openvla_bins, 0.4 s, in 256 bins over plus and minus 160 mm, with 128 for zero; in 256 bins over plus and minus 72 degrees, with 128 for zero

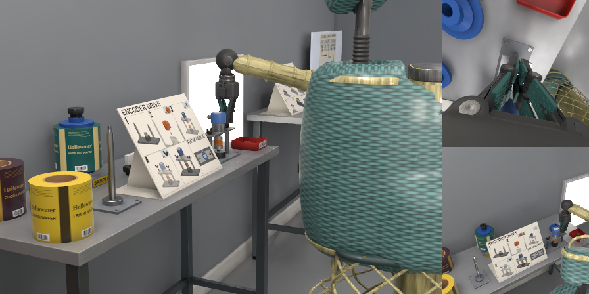R 24 -107 2323, 0 98 21, 90 9 -42, 3. Camera 519, 0 -98 -21

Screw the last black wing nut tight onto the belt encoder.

128 128 127 128 129 128 50
